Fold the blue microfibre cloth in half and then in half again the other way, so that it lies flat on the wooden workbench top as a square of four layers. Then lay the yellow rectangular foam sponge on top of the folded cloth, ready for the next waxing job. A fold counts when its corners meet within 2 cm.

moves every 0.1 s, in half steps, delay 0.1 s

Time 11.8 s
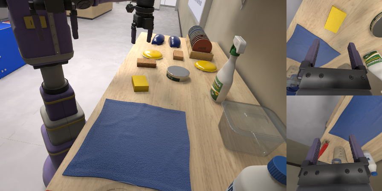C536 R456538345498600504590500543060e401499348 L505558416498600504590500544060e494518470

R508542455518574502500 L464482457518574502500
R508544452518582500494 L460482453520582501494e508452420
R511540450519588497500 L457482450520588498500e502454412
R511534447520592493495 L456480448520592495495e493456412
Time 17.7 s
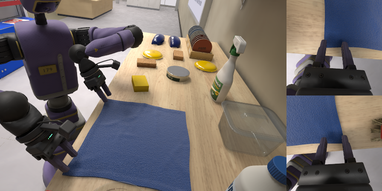C536 R466603308553584492484500401031e388565333 L477603377549587492483500401031e496552416

R498520504 L499518501
R498512504 L500514503
R499510501
R499510501
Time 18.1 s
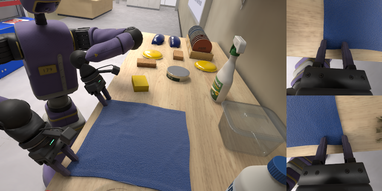C536 R466607308554584491484500401031e388567333 L477607377549586491483499401031e496554416

hold
hold
R500508506500500503490 L499506499501500501490
R499506511500500503490 L499504493501500501490
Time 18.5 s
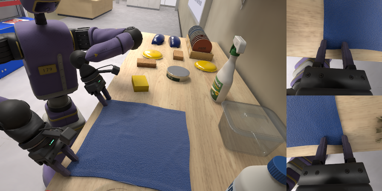C536 R466607308554584491484500401031e388567333 L477607377549586491483499401031e496554416

R501504516500500500490 L496504490500500500490
R501504516 L498504491500500500490
R501506513501500501490 L498504491500500503490
R501506513501500501490 L498504491500500503491
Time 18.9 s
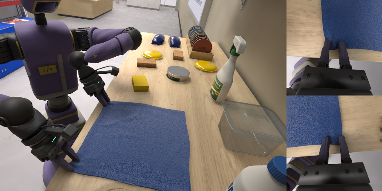C536 R466607311554584491484500401012e387567333 L477607375549587492483500401012e495554414

R500504508500500503494 L499504496500500500494
R500504506500500503494 L499502499500500500495
R498500504 L499500501
R498496504 L500496503
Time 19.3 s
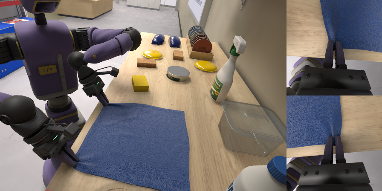C536 R466607312553584491484500401005e387567333 L477607374549587492483500401005e495554413

L500496503
R498498504500500500490 L499498501500500500490
R498498504
hold
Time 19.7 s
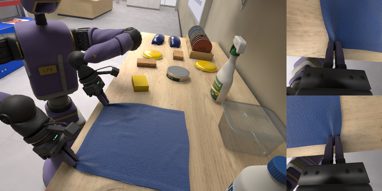C536 R466607312553585491484500401004e387566333 L477607374549587492483500401004e495554413

R498496504499500499500 L498496504
R492476510499500496500 L494476511
R488454516499500490500 L489454518e494464511
R485438522498498486500 L485438525e492450518
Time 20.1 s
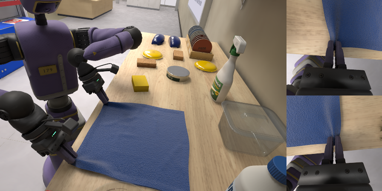C536 R465603313555583491484500401004e386565333 L476603375549587491483500401004e495552414

R482428525498498486500 L484428528501500501500e490448525
R483422526498500486500 L486422529501500504500e487444533
R487418525498500483500 L487418530e484444539
R490414525497500481500 L491414529e479444543
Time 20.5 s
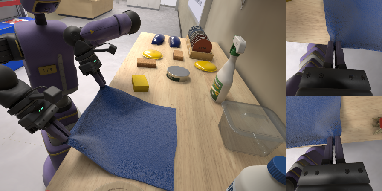C536 R462587317564576489484500401004e378560333 L473587381547588491483499401004e493540420

R494414527497500481500 L494414529501498501500e482456543
R497418524498500483500 L497416527e488470538
R500424521498500483500 L502422526501500501500e491480529
R500432518498500486500 L502432523501500501500e493486522
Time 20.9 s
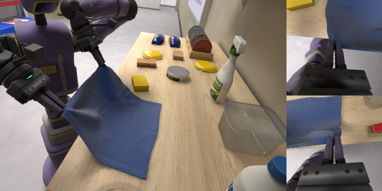C536 R461566323575565488483500401004e372554334 L472566387546588492483499401004e488529432

R501446516498498489500 L500446518501500501500e494490514
R501468510 L501468513e495494507
hold
hold
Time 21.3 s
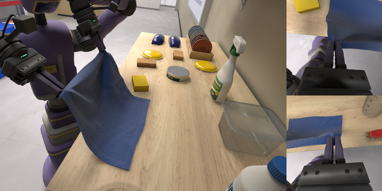C536 R461559325578561488484500401004e372552335 L472559390545589492483500401004e487527435

hold
hold
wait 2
R500500500
hold
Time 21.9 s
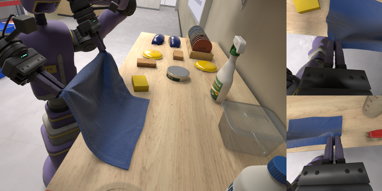C536 R461559325578561488484500401004e372552335 L472559390545589492483500401004e487527435

hold
R500498503
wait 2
R503518503500502500500 L506518503500502503500
R507540505500504503500 L513538502
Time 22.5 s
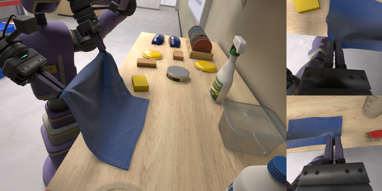C536 R462559324578561488484500401004e373552334 L472559390545589492483500401004e487527435

R510554505500506503500 L520554501500504503500
R512564505501506504500 L525562501501506504500
R521570503501504507500 L531568502501506504500
R533572500501504510500 L537572499500504503500
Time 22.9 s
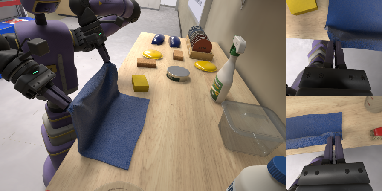C536 R464571325576563485481500402004e374556334 L477570389543590491480500402004e492534436

R544570495502504511500 L547570495
R551566491502502511500 L557566492500502497500e521542514
R556562490501500510500 L560562489499502490500
R554558489501500510500 L557558489495500483500
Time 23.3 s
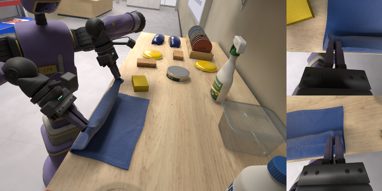C536 R474587323570570485479500402004e385560333 L488586388541591491478500402004e498544439

R550552490 L553552490494500478500
R546546491500500503500 L546548491495500480500
R537538493 L539540492495500483500
R527530494 L532532493495500483500
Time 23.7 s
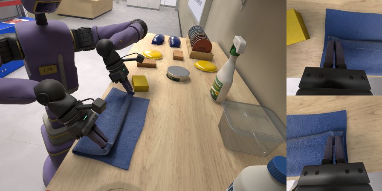C536 R486599321566574486479500402004e399566336 L500599385553584488478500402004e501551440

R513516496 L516516497
L503502500
R496498501
R496498501500502500500
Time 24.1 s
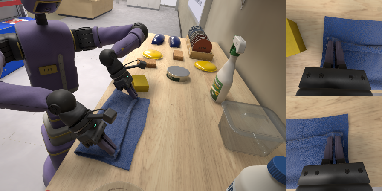C536 R490604320566574486479500402004e403568338 L504604384559580487478500402004e501554439

hold
hold
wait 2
L497498500
R494496500 L496498498
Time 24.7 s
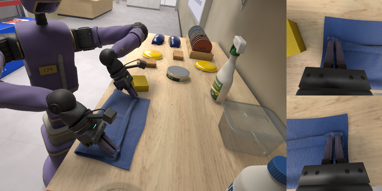C536 R490604320566574486478500402004e403568338 L505604384559580487478500402004e501554439

L496498498
R496498501
hold
hold
R477480507499500496500 L478480506501500504500
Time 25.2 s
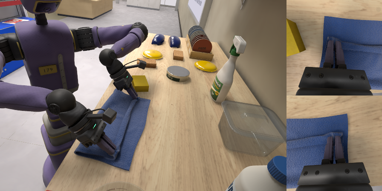C536 R490603320566574486478500402004e403568338 L504603384559580487478500402004e501554439

R457460512499500493500 L460460509502500509500
R441444513498500491500 L444444513502500511500
R437436514498500491500 L438436515505500514500
R438432515499500490500 L440432514505500514500e485456492
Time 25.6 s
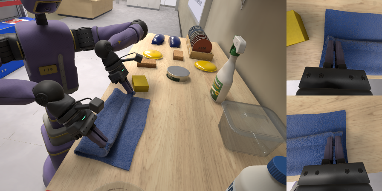C536 R483596321569570484478500402004e394565335 L497596385554583487478499402004e500550439

R443432514500500492500 L443432511504500513500e481454491
R450436510499500493500 L451436509504500510500
R461446508497500494500e466478501 L463446507502500509500e493482490
R477470504 L480470505e492484494
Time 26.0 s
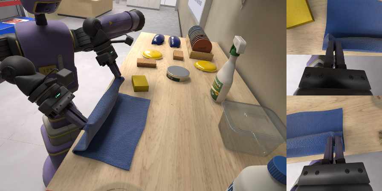C536 R471581324574565483478500402004e380560333 L485581388547588489478500402004e497541438

R491490502 L493492504
hold
L499498501
hold
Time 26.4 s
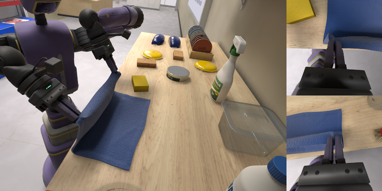C536 R468578324575564483478500402004e377558333 L483578388545589490478500402004e495538438

hold
hold
hold
hold
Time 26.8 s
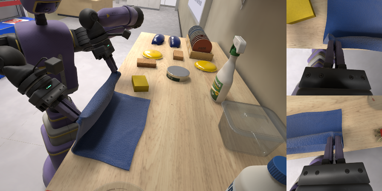C536 R468578324575564483478500402004e377558333 L483578388545589490478500402004e495538438

R513514499501500501500 L513514499500500497500
R529530496 L529530496
R541540492501500504500 L540540494499500496500
R546546491500500506500 L546548491498500491500
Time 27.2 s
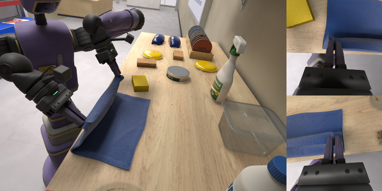C536 R473582323574566484478500402004e381559333 L487582387546588490478500402004e497541438

R550552490500500506500 L550554490498502489500
R553556490500500506500 L553556490496502487500
R551554491500502506500 L553554490496500487500
R547550490500502503500 L549550491496500487500
